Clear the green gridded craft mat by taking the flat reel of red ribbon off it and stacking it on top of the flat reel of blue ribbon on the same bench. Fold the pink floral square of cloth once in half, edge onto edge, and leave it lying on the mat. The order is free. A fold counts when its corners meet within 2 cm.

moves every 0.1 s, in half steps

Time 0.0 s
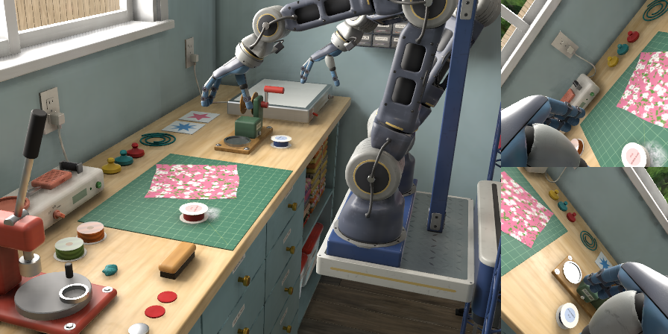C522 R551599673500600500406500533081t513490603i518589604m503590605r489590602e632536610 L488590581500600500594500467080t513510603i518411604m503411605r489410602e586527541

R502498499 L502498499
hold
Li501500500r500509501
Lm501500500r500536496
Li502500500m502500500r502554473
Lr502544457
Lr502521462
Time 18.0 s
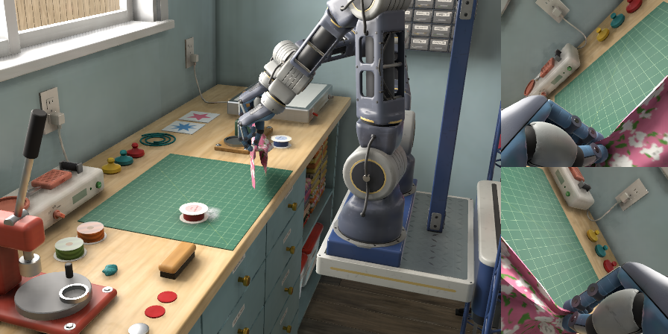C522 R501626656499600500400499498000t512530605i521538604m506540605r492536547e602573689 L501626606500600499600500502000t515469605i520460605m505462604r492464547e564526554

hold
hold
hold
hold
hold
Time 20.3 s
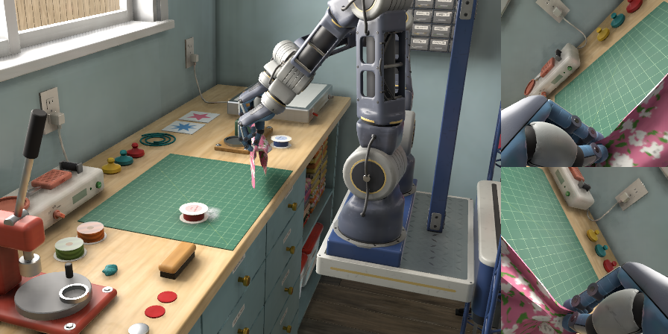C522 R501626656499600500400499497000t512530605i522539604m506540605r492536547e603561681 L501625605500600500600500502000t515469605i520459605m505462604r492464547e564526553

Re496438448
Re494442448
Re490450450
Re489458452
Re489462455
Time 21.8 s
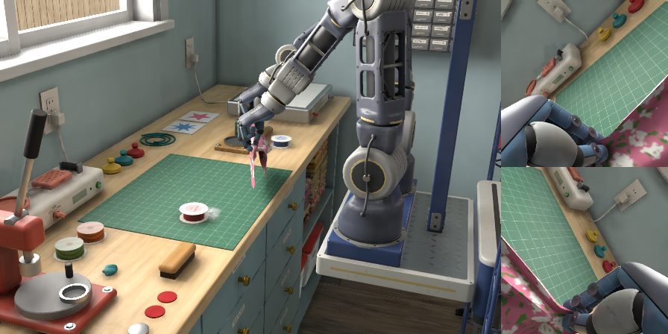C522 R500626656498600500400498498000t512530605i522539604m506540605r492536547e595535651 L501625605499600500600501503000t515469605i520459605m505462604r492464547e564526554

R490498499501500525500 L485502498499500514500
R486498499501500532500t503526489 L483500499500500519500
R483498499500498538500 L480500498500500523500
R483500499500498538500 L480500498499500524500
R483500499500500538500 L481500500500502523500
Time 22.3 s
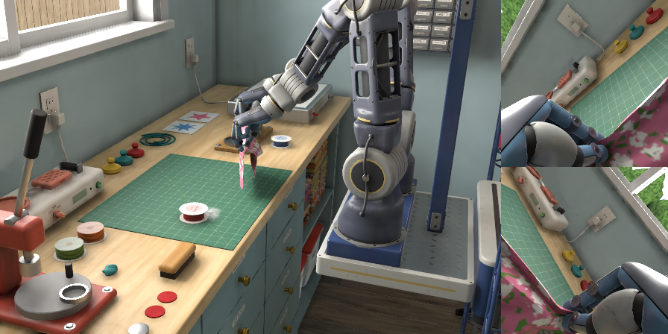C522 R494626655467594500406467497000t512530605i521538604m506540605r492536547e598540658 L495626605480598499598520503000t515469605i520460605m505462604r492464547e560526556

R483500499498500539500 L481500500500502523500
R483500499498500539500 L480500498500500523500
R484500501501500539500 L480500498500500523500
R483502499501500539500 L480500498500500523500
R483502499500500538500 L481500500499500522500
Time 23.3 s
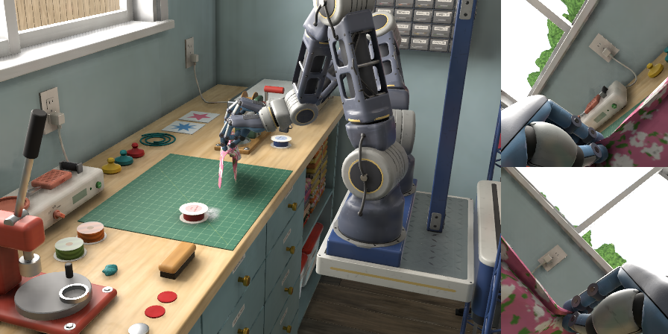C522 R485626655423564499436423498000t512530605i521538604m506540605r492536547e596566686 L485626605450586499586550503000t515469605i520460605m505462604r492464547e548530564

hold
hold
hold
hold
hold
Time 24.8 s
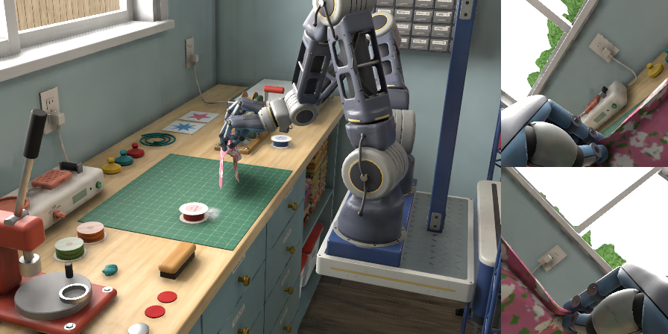C522 R485626655423564499436423498000t512530605i521538604m506540605r492536547e596566686 L485626605450586499586550503000t515469605i520460605m505462604r492464547e548530564

hold
hold
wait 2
R501498497512492500500
R501498497523482500500e509500499
R502498499527478502500
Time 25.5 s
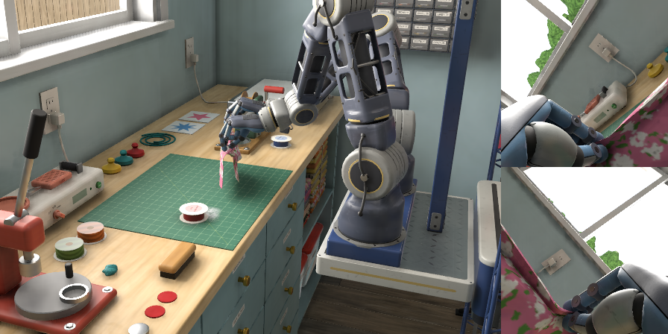C522 R485626655423564499437424487000t512530605i521538604m506540605r492536547e597566686 L485626605450586499586550503000t515469605i520460605m505462604r492464547e548530564

R503498498527476502500
R503500498528476499500
R502500499528478499500e514508503
R502500499524480501500
R503500501519484500500
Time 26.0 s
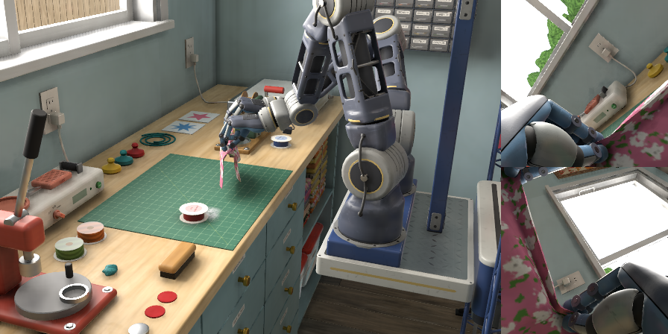C522 R485626654423563499443430457000t512530605i521539604m506540605r492536547e601569687 L485626605450586499586550503000t515469605i520460605m505462604r492464547e548530564

R503498501512490500500
hold
hold
hold
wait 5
R491506501 L492504498
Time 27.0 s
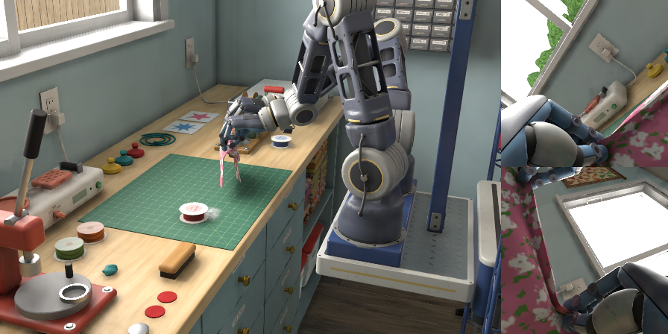C522 R486626654423564498445432451000t512530605i522539604m506540605r492536547e602571688 L485626605450586499586550503000t515469605i520460605m505462604r492464547e548530564

R478514499 L480512498
R467524499502500499500 L466522498499500498500
R458532500502500496500 L456532497
R451538500500500493500 L447538495501500494500e438524510
R446540500501500490500 L445542494501500490500
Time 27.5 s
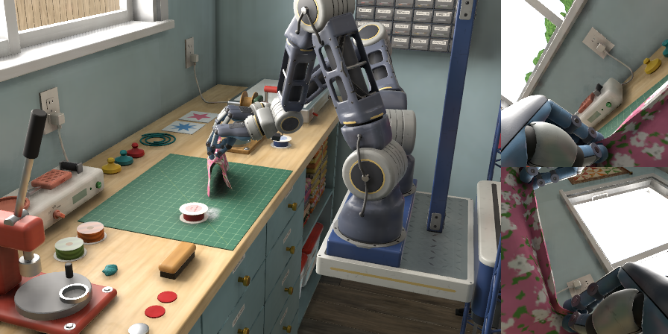C522 R476634654425566498443434451000t512530605i522539604m506540605r492536547e590575691 L475633606452587499587548503000t515469605i520460605m505462604r492464547e537534568

R443540500501502486500 L443542495501500486500
R443540500501502483500 L441542496501500483500
R443538500502500480500 L441540496500500481500
R446540500501500478500 L443542495499500479500
R449538501501500478500 L446540496501500478500
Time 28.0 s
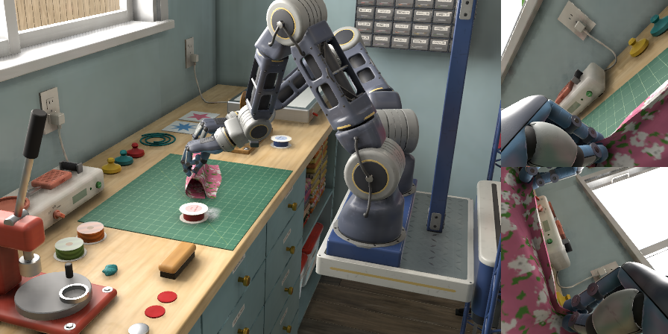C522 R461645654436577499433444451000t512530605i522539604m506540605r492536547e571578690 L460645605466594498594534503000t515469605i520460605m505462604r492464547e523541568

R453538501502500480500 L450540495502500480500
R459534502501500483500e452522494 L457536496501500483500
R466530502501502486500e469542507 L466532495501500486500
R476524503503502489500e486552516 L476524496501500490500
R486516499500500493500e492546514 L483518496499500494500
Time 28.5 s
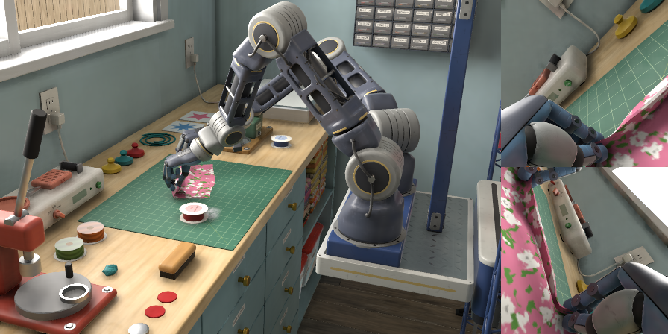C522 R451655654448585500425454452000t512530605i522539604m506540605r492536547e561587691 L451654605481598499598519503000t515469605i520459605m505462604r492464547e514547567

R494508499e498526508
Rt503526489e499512503 L497504495
R501502502
hold
hold
R503500501 L500496496m499506496
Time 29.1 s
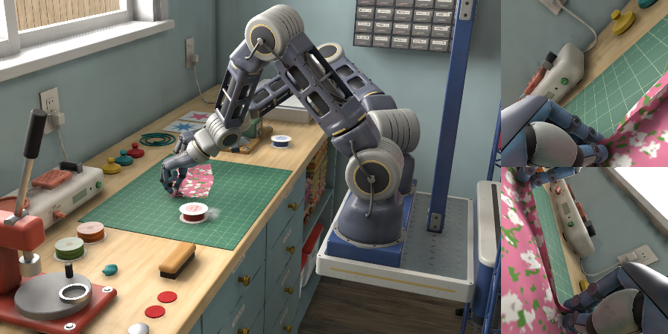C522 R450655654449586499425455452000t512530605i522539604m507540606r492536547e561590692 L449656605482598499598518503000t515469605i520459605m505462604r492464547e513548567

R503496501t502516494i498498499m499499498r500500502 Lt499487496i499500500m501495501r500501502
R501494502t500493500i500517503m500517501r500498505 L500494496t498516502i504474504m501470505r500501504
R501492502t500475500i500533502m500528501r500498506 L501492497t498538499i501456500m501454502r500503506
R502488499t500470499i499532500m500528500r500499505 L501490497t498543497i501459498m499460500r500502506
R502482496t500478499i498521498m498519499r500499505 L502488499502502499500t499529496i498477497r500501505
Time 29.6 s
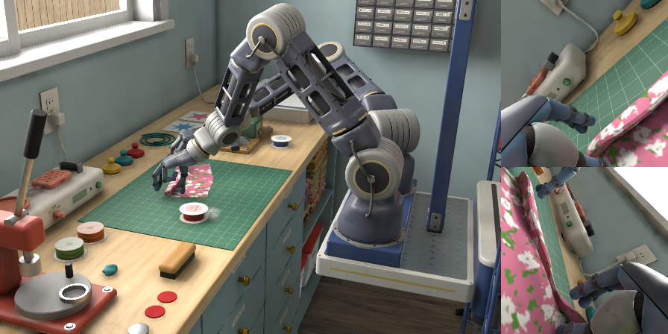C522 R450654654449586499425455452039t513512606i522565608m507564607r492534552e561589691 L449654605482598498598518503062t513498606i522424608m507422608r492467552e514547567

R503476498501502497500i498511498m499511499r500500503 L502486499501506497500i498486497m498489498
R507468500500506496500i499505499 L502486499499512498500m499494499
R518442506498510492500 L502480499499516498500
R527418514496514490500 L501472497500516496500
R541412529496514493500 L503466493500516496500
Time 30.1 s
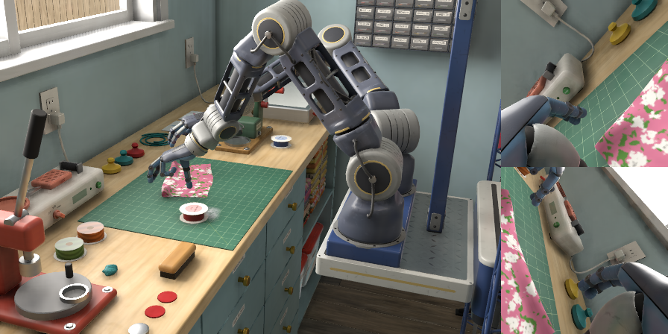C522 R453641656454589502419459458060t513503604i520575605m506575606r492534555e565573685 L449650605484599500598515492080t512510603i520412605m505411606r492466555e517544564

R551422541496514493500 L505468492500516496500
R560434552496514490500 L506470491498516497500
R565442556496514490500 L508472486498516497500
R568448561496516490500 L510474482500516496500
R568450561496516490500 L511476479500516496500
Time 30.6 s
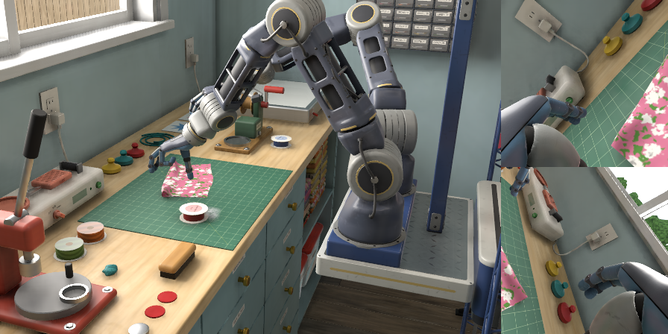C522 R469624670461592504411464471060t513503604i520576605m506575606r492534555e584557679 L451642602488599501597512477080t512510603i520412605m505410606r492466555e524538559

R568450561496514490500 L512482478500516496500
R569450563496514490500e558468469 L514486477500516496500
R570456565496514490500e553470467 L515488474499516498500
R572462564495514491500 L515490472499516498500
R575468564495516491500 L516492473500516496500
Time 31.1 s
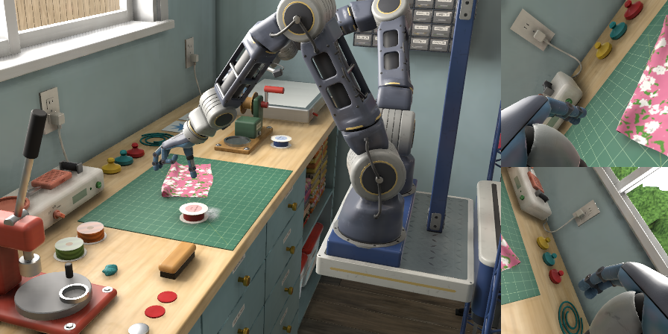C522 R488612688470595505405471485060t513503604i520576605m506575606r492534555e601549671 L454639595491600501592508462080t512510603i520412605m505410606r492466555e528535552

R576474566496516490500 L516494473500516496500
R577480568496514490500 L516498473500516496500
R579486567496514490500 L515498472500516496500
R579488567496514490500 L515498472498516497500
R579486567496516490500 L515500472498516497500
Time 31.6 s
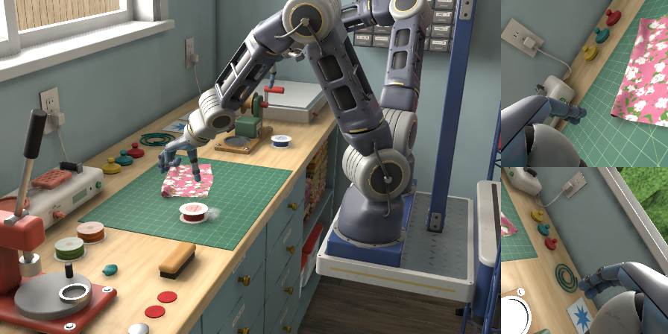C522 R507608704478597505402478498060t513503604i520576605m506575606r492534555e611547666 L458638589495600501587505450080t512510603i520412605m505410606r492466555e530534542

R580486568496516490500 L516500473500516496500
R580486568496514490500e515496491 L516500473500516496500
R577486568496514490500 L515500472500516496500
R579486567496516490500 L515502472500514496500
R579488567496516490500 L519506470499510498500
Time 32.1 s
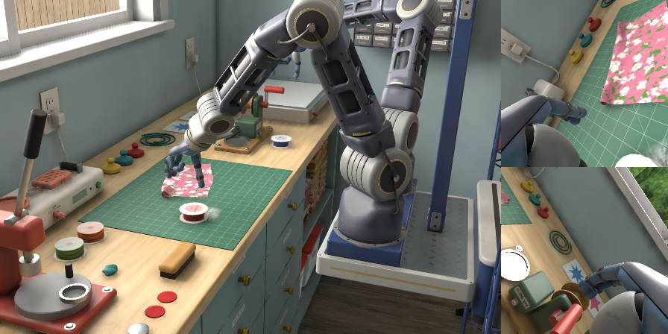C522 R529605723488599504402487513060t513503604i520576605m506575606r492534555e616547664 L462638582499600501578501438080t512510603i520412605m505410606r492466555e531535533

R579486567498514492500 L521512466500508500500
R577486568498514492500 L520522467
R579488567496516490500 L516530473
R571488562496514490500 L509530485
R563488553498512492500 L506524494
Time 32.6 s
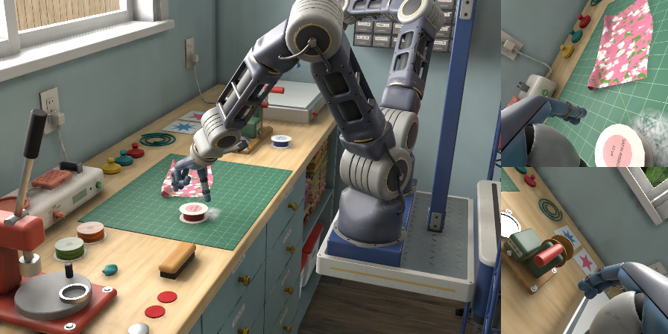C522 R551601743497600501404497528060t513503604i520576605m506575606r492534555e618551668 L467645574500600501575501434080t512510603i520412605m505410606r492466555e528539522

R548492541499510494500e492510514 L502514499
R536492527500506496500e492506510
R518494515 L502498499
R509498504
hold
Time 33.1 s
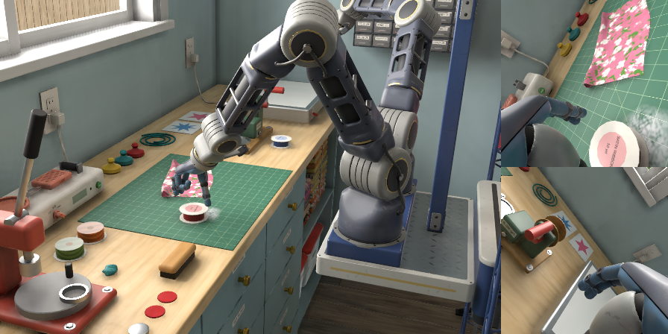C522 R559600750500600500405500532060t513503604i520576605m506575606r492534555e617553670 L467647574500600500575501434080t512510603i520412605m505410606r492466555e527540520

hold
L503510501499500498500
L503522501
L503534501
L503540498e463538466
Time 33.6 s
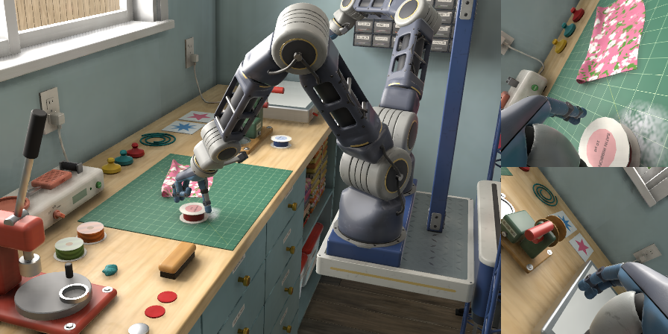C522 R559600750500600501405500532060t513503604i520576605m506575606r492534555e617553670 L467651575501600500575500434080t512510603i520412605m505410606r492466555e523543519

L503532498e468534468
L503520498e479524478
L502508499e489512490
L502502499e496504498
hold
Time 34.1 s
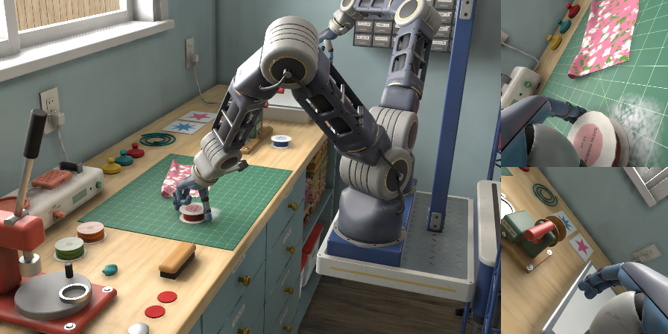C522 R559600750500600501405500532060t513503604i520576605m506575606r492534555e617553670 L467657575500600500575500434080t512510603i520412605m505410606r492466555e518548514

hold
Lt500495502i500505501m500506500
Lt500489501i500512500m500512499
Lt500489501m500511500
Lt500490500i500507499m500512500
Lt500501500i500495500m500500501
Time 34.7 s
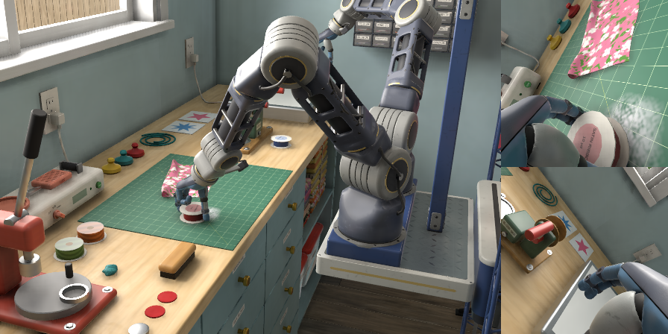C522 R559600750500600501405500532060t513503604i520576605m506575606r492534555e617553670 L467657574500600500575500434065t512500606i520423605m505422605r492466555e518548514

Lt500499500i500498501m500501500r500500498
Lt500497502i500498501m500501500
Lt501489501i500506500m500507499r500500497
Lt500489500i500506500
Lt500489500i500506500m500508499r500500498
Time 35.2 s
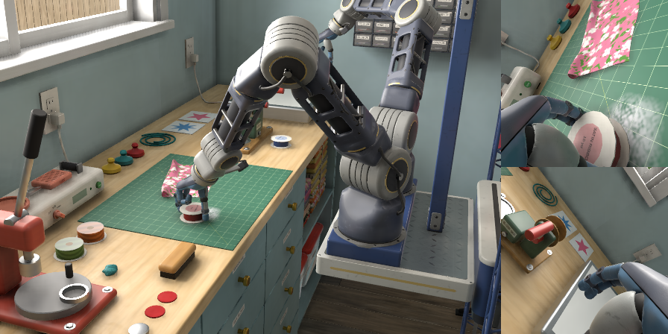C522 R559600750500600501405500532060t513503604i520576605m506575606r492534555e617553670 L467657574500600500575500434063t513499606i520423606m505423605r492466552e518548514

Lt500490500m500509499r500500498
L503496501t500488500i500505500m500510499r500500498
L505484504t500486500i500506500m500510499r500500498
L508472514500502500500t500485500m500511499r500499498
L515464533500504500500
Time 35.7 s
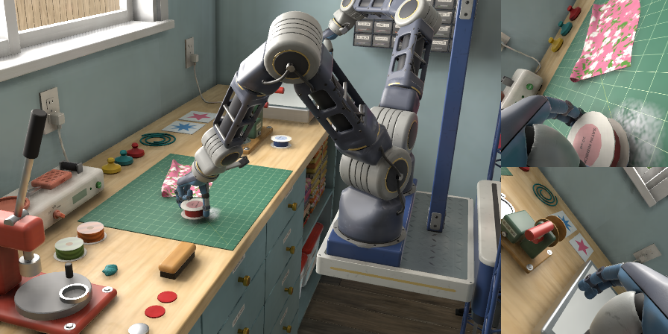C522 R559600750500600501405500532060t513503604i520576605m506575606r492534555e617553670 L467655575500600500575500434061t513498605i520425606m505424605r492466550e520546516

L524464554500506500500
L534476575500508500500t499484500i500506500r500499498
L541488590500508500500
L543496593500508500500e486496558
L544498595500510500500e484498562
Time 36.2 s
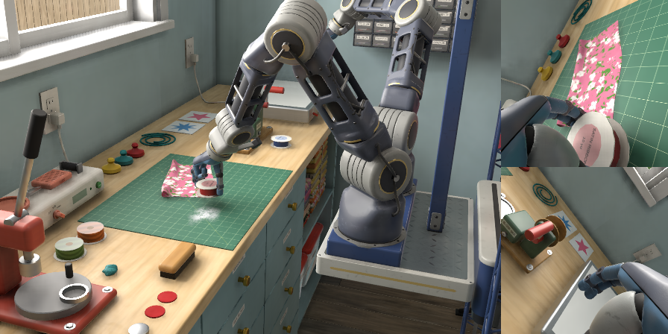C522 R559600750500600501405500532060t513503604i520576605m506575606r492534555e617553670 L476649596501600500570499429061t512498605i520425606m505424605r492465547e521541531

L543498596501510502500e484502562
L543498596501508502500e485504563
L544498595500508500500e486506565
L543498596500508500500e487506567
L543498596500510500500e488510568
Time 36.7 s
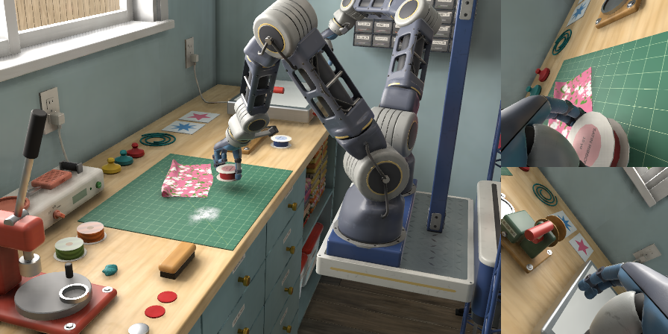C522 R559600750500600501405500532060t513503604i520576605m506575606r492534555e617553670 L488649623500600499564499423061t512498605i520425606m505424605r492465547e517542549

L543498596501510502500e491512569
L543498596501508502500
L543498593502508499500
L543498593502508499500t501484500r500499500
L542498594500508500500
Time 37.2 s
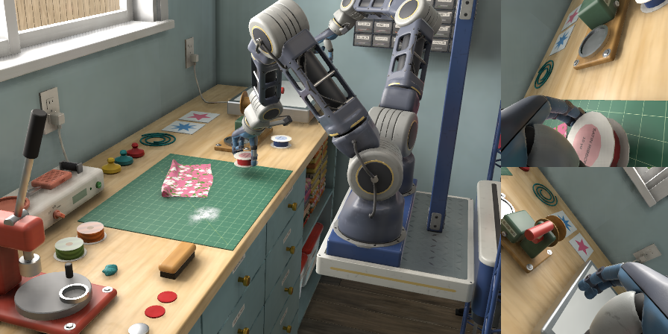C522 R559600750500600501405500532060t513503604i520576605m506575606r492534555e617553670 L499649649500600500558500418061t512498605i520425606m505424605r492464547e515546568

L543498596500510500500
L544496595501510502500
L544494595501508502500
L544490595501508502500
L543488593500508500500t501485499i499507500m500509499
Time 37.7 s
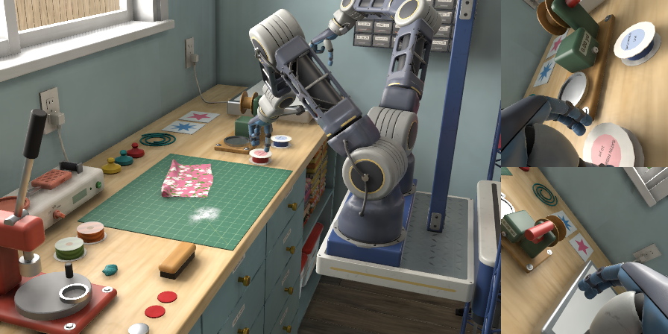C522 R559600750500600501405500532060t513503604i520576605m506575606r492534555e617553670 L510649673500600499552500414048t513490606i520428606m505431605r492464547e515554586

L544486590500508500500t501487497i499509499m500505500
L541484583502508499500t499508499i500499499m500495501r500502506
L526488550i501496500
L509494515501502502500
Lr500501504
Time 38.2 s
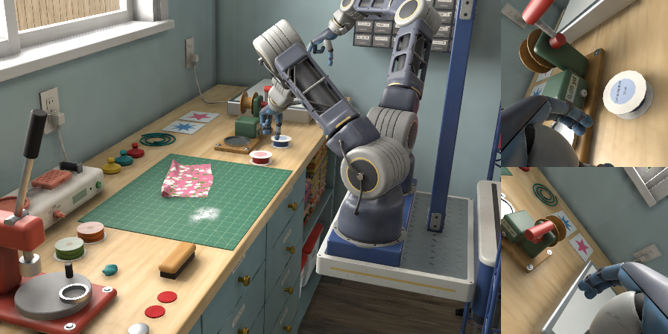C522 R559600750500600501405500532060t513503604i520576605m506575606r492534555e617553670 L519646692500600499546499411047t512490604i520430606m505430605r492466552e518561597

hold
L500498496500502500500t500508500i500493500m500493500
L498498489500506500500t501518500i500482499m500481500
L493498481500512500500t501518499
L490496473500518500500
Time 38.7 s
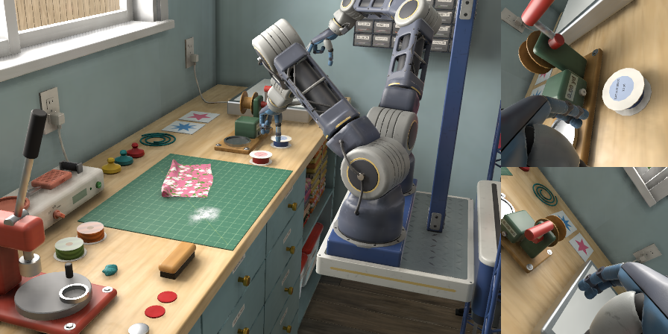C522 R559600750500600500405500532060t513503604i520576605m506575606r492534555e617553670 L518646691500600499542500409080t513506604i520414605m505414606r492466555e516560595

L487498468500522500500t500504499i500497499
L487498468502522499500
L487498468502522499500
L486498466500522500500
L487498468500522500500
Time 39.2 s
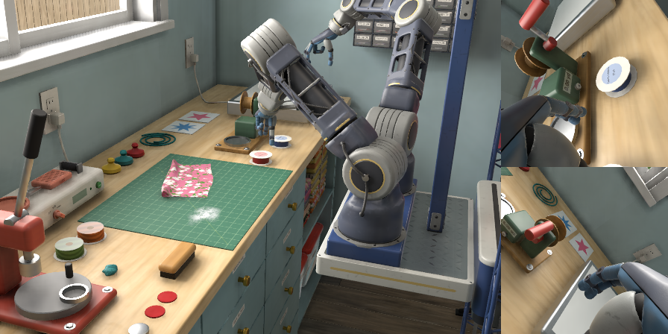C522 R559600750500600500405500532060t513503604i520576605m506575606r492534555e617553670 L514646682499600500522500403080t513510603i520411605m505411605r492466555e510559586

L487500468500522500500
L487502468500524500500
L489504467499522498500
L489504471501520497500
L494504478502514499500
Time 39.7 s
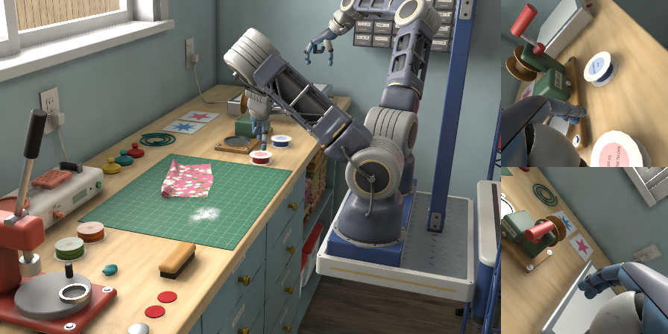C522 R559600750500600500405500532060t513503604i520576605m506575606r492534555e617553670 L511647674500600500502500400080t513510603i520411605m505411605r492466555e500564576

L498504485500508500500
hold
L501498497500502500500
L502498499
hold
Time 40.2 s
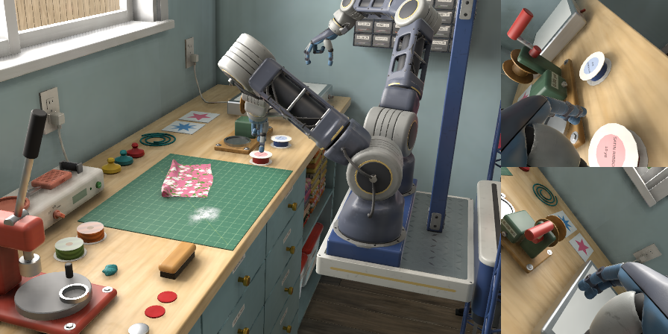C522 R559600750500600500405500532060t513503604i520576605m506575606r492534555e617553670 L510647673500600500497500400080t513510603i520411605m505411605r492466555e498566574

hold
L501510497
L501522497e495512508
L502534499e494516513
L501540497
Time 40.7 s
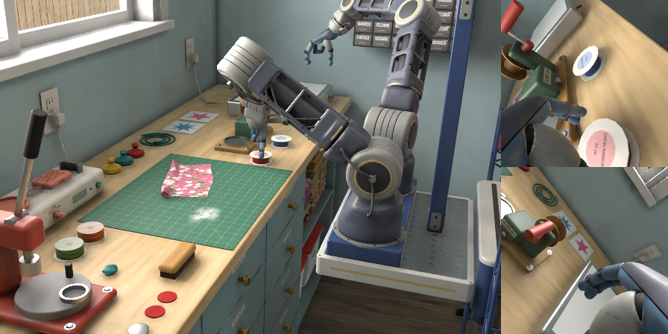C522 R559600750500600501405500532060t513503604i520576605m506575606r492534555e617553670 L510653673500600500498500400080t513510603i520411605m505411605r492466555e498568575

L501532497
L501520497
L502508499
hold
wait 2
Lt500489501i500512501m500512500
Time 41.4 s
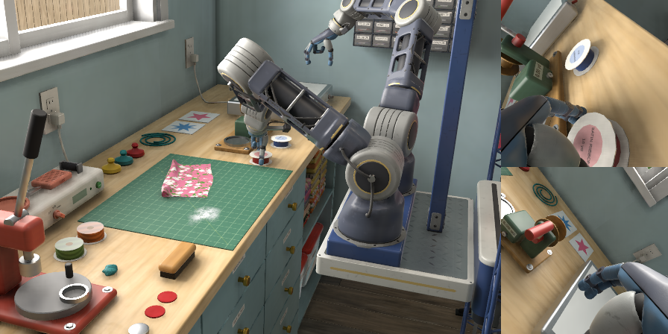C522 R559600750500600501405500532060t513503604i520576605m506575606r492534555e617553670 L510658673500600500498500400080t513510603i520411605m505411605r492466555e498569578

hold
Lt500486501i500512500m500512500
Lm500506500
Lt500495501i499501500m500502500
Lt500488501i499504501m500504500r500500498
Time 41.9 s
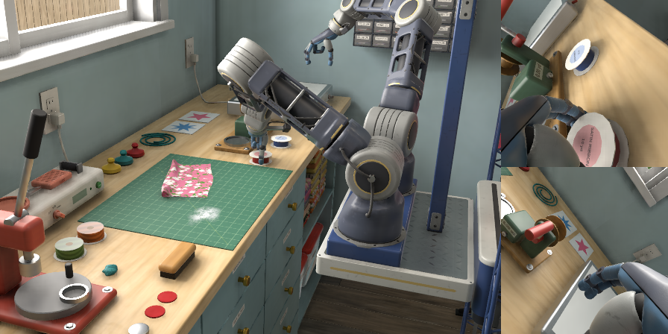C522 R559600750500600501405500532060t513503604i520576605m506575606r492534555e617553670 L510657673500600500498500400063t513499605i520423605m505423605r492466555e498569578

Lt501483500i499507501m500507499
Lr500500497
Lt501484499i499509500m500509499
Li499510500r500500498
Lr500500498
Lt500484500r500500498
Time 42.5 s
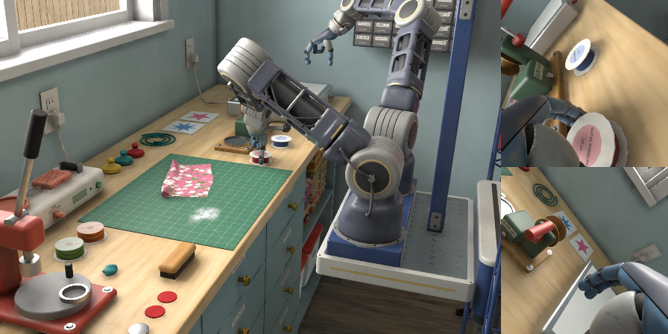C522 R559600750500600501405500532060t513503604i520576605m506575606r492534555e617553670 L510657673500600500498500400061t513497605i520424606m505424605r492466551e498569578

hold
L502492499500496500500i500508501r500500498
L504478502500492500500
L507458512500486500500
L512442523500478500500i499508500r500499499
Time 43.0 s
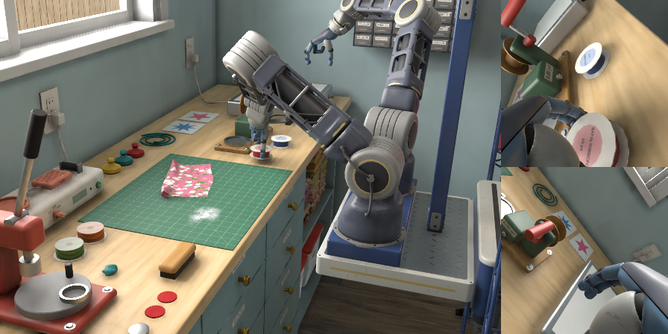C522 R559600750500600501405500532060t513503604i520576605m506575606r492534555e617553670 L511652675500600500506500400061t513498605i520424606m505424605r492466549e501565578

L523444542500472500500e550462535
L536458567498466501500e557478561
L543476581499464503500e557496578
L543490581501466502500r500499499
L535496568501472502500
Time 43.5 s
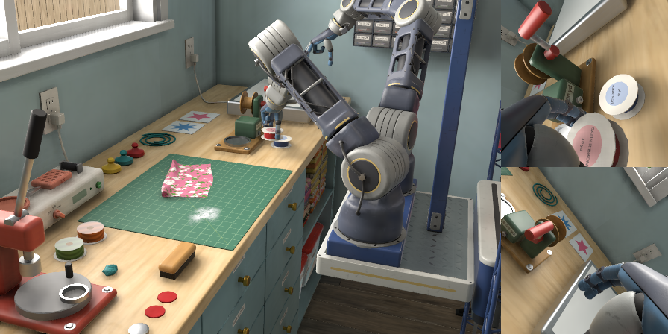C522 R559600750500600501405500532060t513503604i520576605m506575606r492534555e617553670 L520644694500600499536499407061t513498605i520424606m505424605r492465548e515561594

L527496551501478502500
L519498531500486500500
L509500511
L503498501
hold
hold
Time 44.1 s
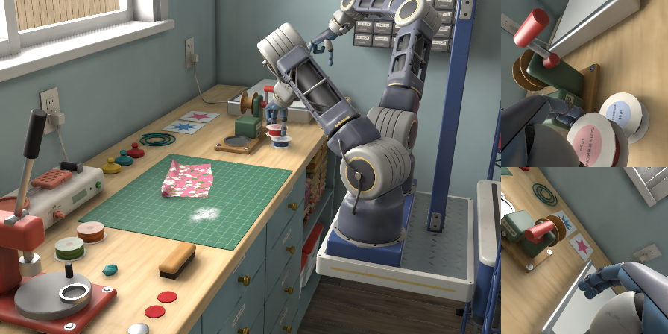C522 R559600750500600501405500532060t513503604i520576605m506575606r492534555e617553670 L523644699500600499543499410061t513498605i520424606m505424605r492465547e520563602

L505498511503500501500
L510502524
L515504533
L516506537
L515512536
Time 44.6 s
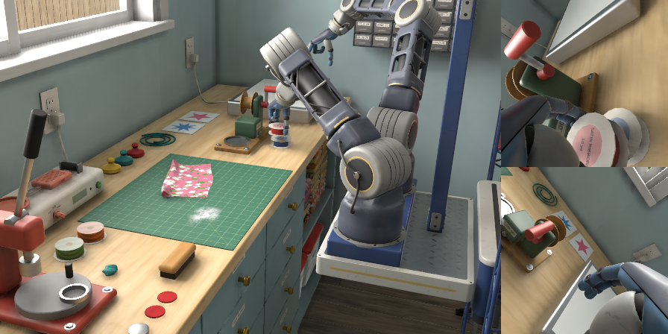C522 R559600750500600501405500532060t513503604i520576605m506575606r492534555e617553670 L526645707500600500543500410061t513498605i520424606m505424605r492465547e522568608

L511520529
L508522516
L506520506
L503514501
L500508500
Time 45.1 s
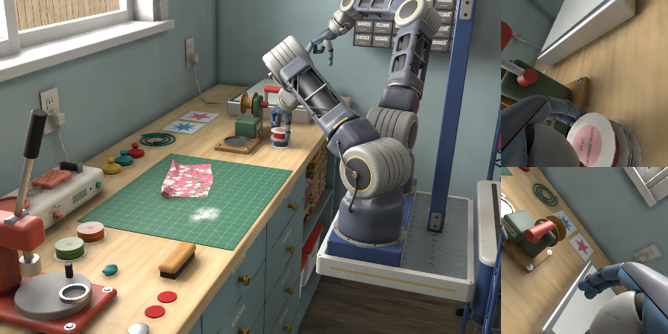C522 R559600750500600500405500532060t513503604i520576605m506575606r492534555e617553670 L527651711500600500543500410061t513498605i520424606m505424605r492465547e524573612

hold
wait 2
Lt500492500i499504500m500504500
Lt500501500i500501500m500501500
Lt500502500i500498500m500498500
Lt500504500i500496500m500496500
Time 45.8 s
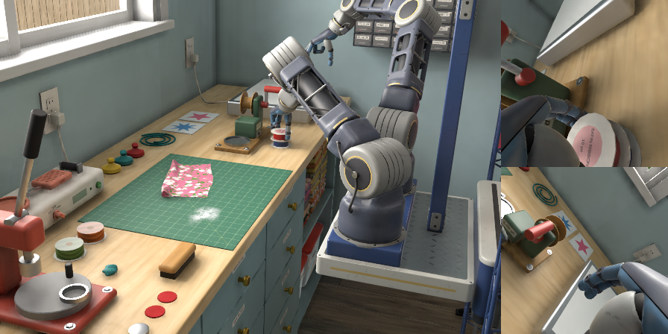C522 R559600750500600500405500532060t513503604i520576605m506575606r492534555e617553670 L527652711500600500543500410065t513500605i520423606m505423605r492465547e524573613

Lt500509499i500489499m500487500r500501502
Lt500510499r500501504
Lt500506499m500492500r500502505
Lm500498500r500501505
Li500499500r500500504
